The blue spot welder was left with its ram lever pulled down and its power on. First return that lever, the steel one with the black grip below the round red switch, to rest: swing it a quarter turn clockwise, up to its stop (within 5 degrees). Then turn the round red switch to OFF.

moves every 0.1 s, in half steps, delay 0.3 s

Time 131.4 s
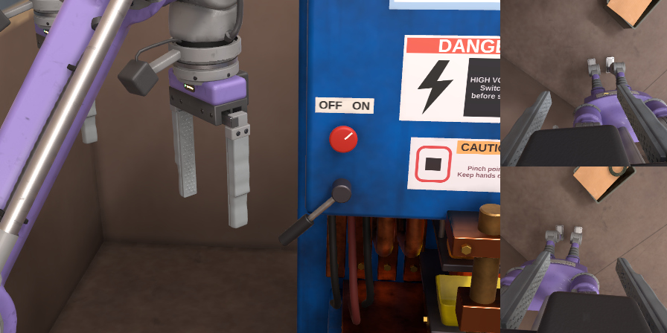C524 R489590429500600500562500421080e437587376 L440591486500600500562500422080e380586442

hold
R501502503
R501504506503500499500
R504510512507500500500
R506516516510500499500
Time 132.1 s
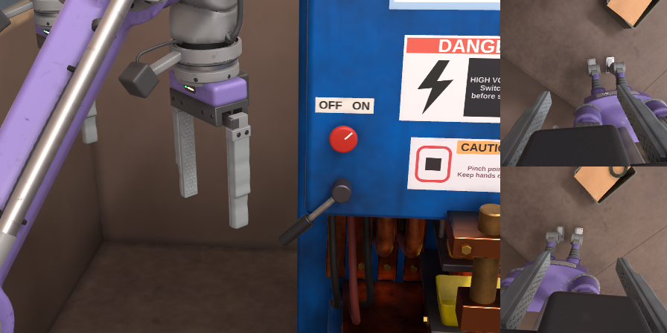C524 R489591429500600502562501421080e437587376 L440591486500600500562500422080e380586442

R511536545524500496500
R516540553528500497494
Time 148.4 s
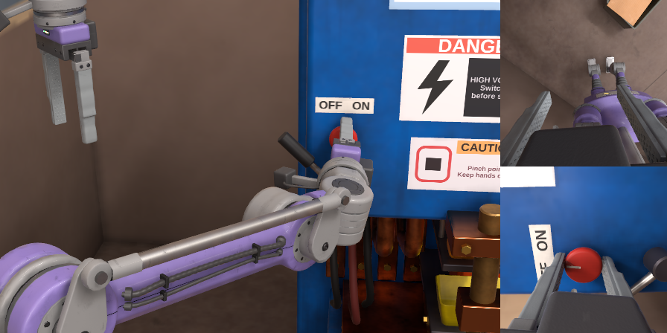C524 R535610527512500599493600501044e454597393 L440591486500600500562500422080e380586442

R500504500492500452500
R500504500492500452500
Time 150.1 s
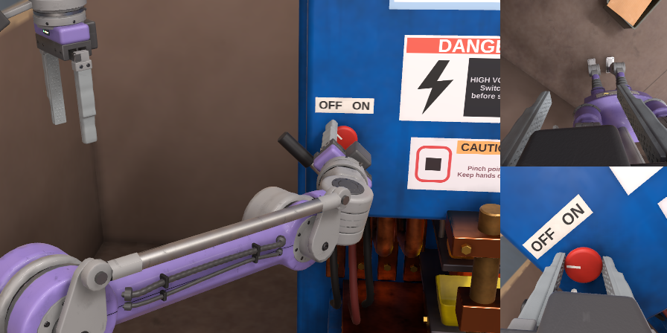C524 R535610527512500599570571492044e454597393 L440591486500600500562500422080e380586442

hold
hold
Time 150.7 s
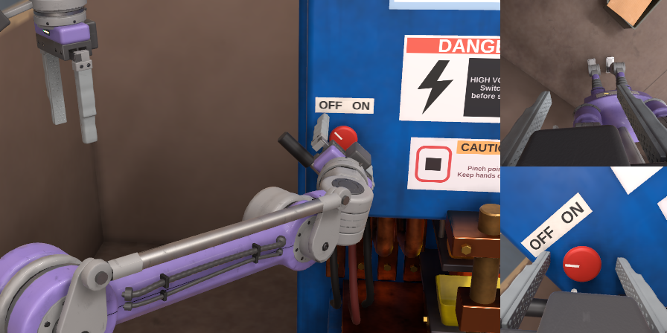C524 R535611527512500599571570491080e454596393 L440591486500600500562500422080e380586442

R498498444
R496498443
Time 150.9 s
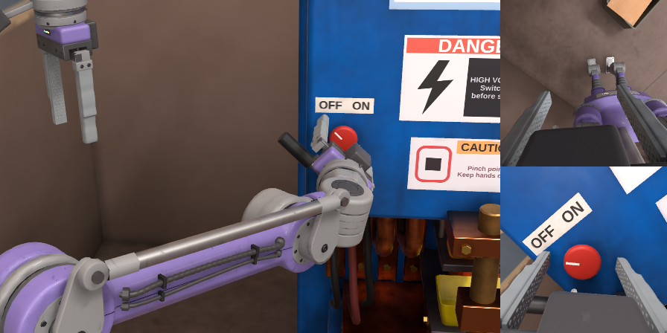C524 R534611525512500599571570491080e453596392 L440591486500600500562500422080e380586442

R496500443
R495502445
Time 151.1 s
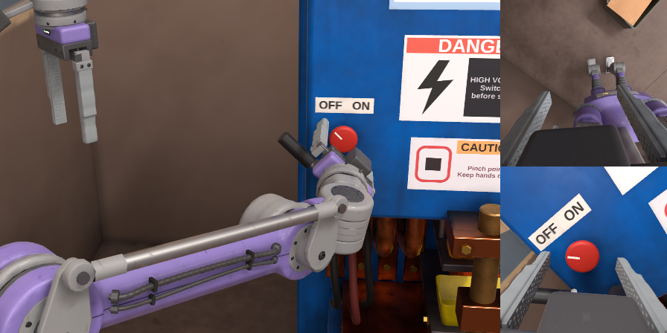C524 R534611520512500599571569491080e452594389 L440591486500600500562500422080e380586442

R494502442
R494498439
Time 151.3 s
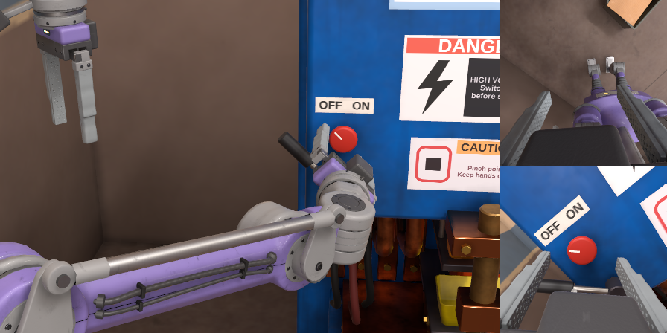C524 R534610514512500599571569491080e449592386 L440591486500600500562500422080e380586442

R493498448
R494500465
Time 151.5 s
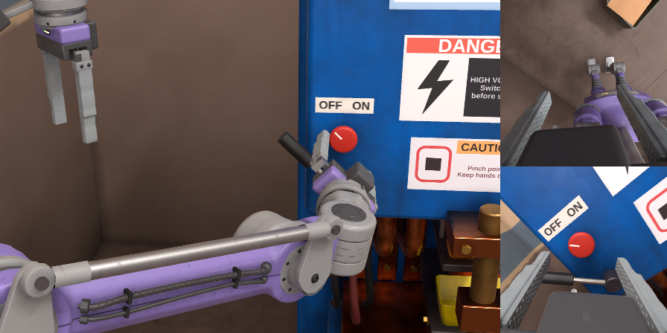C524 R533611508512500599571570491080e447591383 L440591486500600500562500422080e380586442

R496500483
R499500494
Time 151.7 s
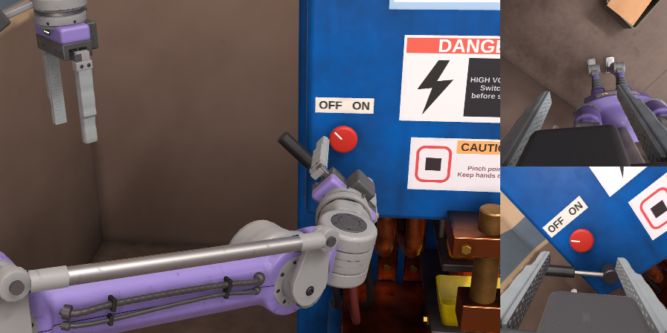C524 R532610501512500599571570491080e444589380 L440591486500600500562500422080e380586442

hold
hold
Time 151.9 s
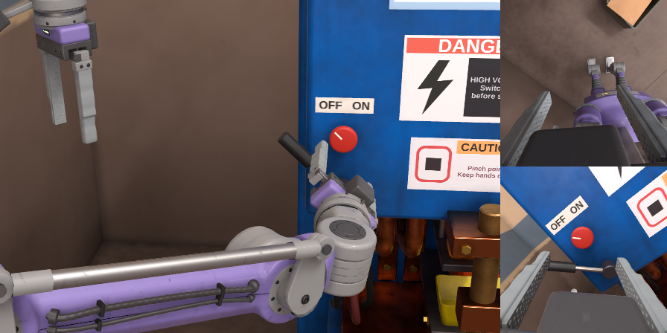C524 R532610498512500599571570491080e442588378 L440591486500600500562500422080e380586442

hold
hold
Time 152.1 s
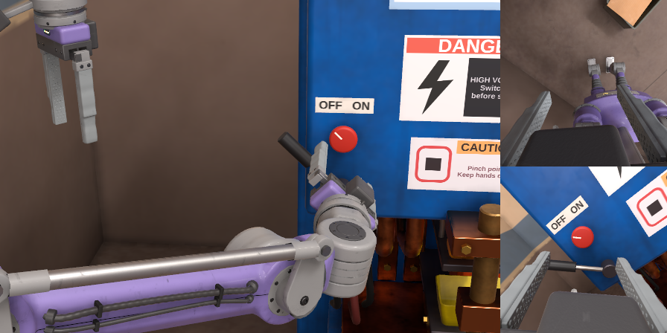C524 R532610498512500599571570491080e441588377 L440591486500600500562500422080e380586442

hold
hold
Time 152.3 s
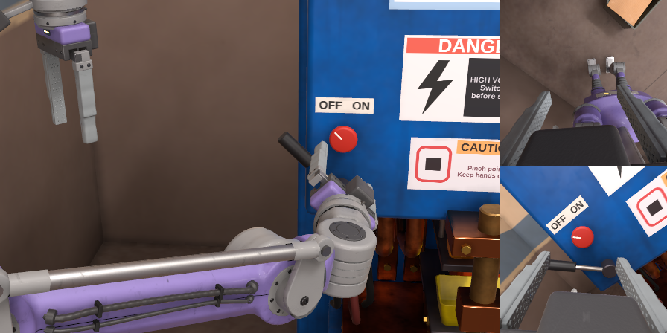C524 R532610498512500599571570491080e441588377 L440591486500600500562500422080e380586442

hold
hold
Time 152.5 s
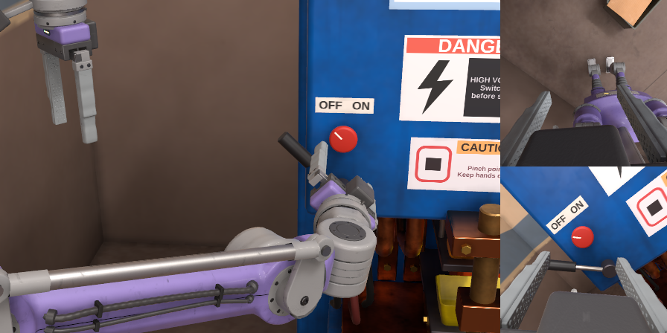C524 R532610498512500599571570491080e441588377 L440591486500600500562500422080e380586442

hold
hold
